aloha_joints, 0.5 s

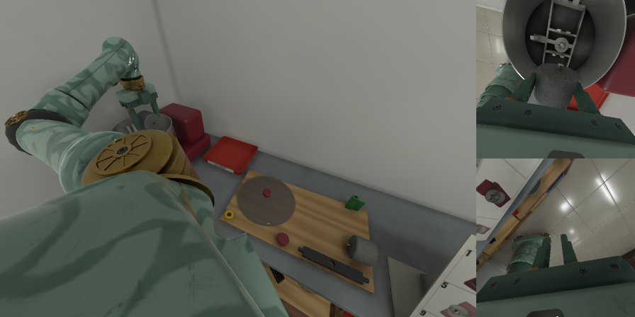R joints 43 38 -18 94 160 155 -53, 498 -361 145, 0 0 -100, 10 -100 0, 22. L joints 108 132 -80 87 133 -137 -51, 48 713 280, 0 0 -100, 82 57 0, 71. Torso joints 318. Base. Head 64 43. Camera 110 75 599, 32 66 -68, 90 -44 0
[1.885, 2.312, -1.397, 1.523, 2.329, -2.387, -0.891, 0.65, 0.753, 0.664, -0.322, 1.636, 2.799, 2.713, -0.930, 0.20, 0.318, 0.000, 0.000, 0.000, 1.119, 0.752]

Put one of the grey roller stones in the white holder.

[2.112, 2.350, -1.581, 1.533, 2.124, -2.323, -0.969, 0.55, 0.752, 0.664, -0.321, 1.635, 2.799, 2.712, -0.931, 0.20, 0.318, 0.000, 0.000, 0.000, 1.119, 0.752]
